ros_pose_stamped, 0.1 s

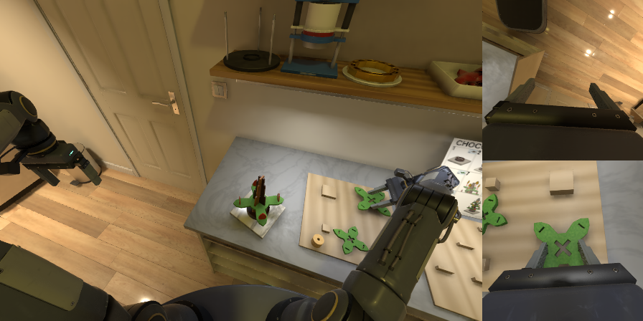R 482 -576 902, 17 55 -82, 95 -30 -1, 61. L 400 462 1164, 0 0 -100, 0 100 0, 110. Base. Camera 54 -3 1584, 70 -2 -71, -3 -100 0
right_pose: {position: {x: 0.4823, y: -0.5757, z: 0.9018}, orientation: {x: -0.771, y: -0.561, z: -0.241, w: 0.180}}
right_gripper: {position: 0.0612}
left_pose: {position: {x: 0.4004, y: 0.4624, z: 1.1644}, orientation: {x: 0.000, y: -1.000, z: -0.001, w: 0.001}}
left_gripper: {position: 0.1100}
base: {forward: 0.0000, left: 0.0000, turn_left: 0.000}

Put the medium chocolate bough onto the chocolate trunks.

right_pose: {position: {x: 0.4824, y: -0.5752, z: 0.9033}, orientation: {x: -0.771, y: -0.562, z: -0.241, w: 0.180}}
right_gripper: {position: 0.0586}
left_pose: {position: {x: 0.4004, y: 0.4623, z: 1.1645}, orientation: {x: 0.000, y: -1.000, z: 0.000, w: 0.001}}
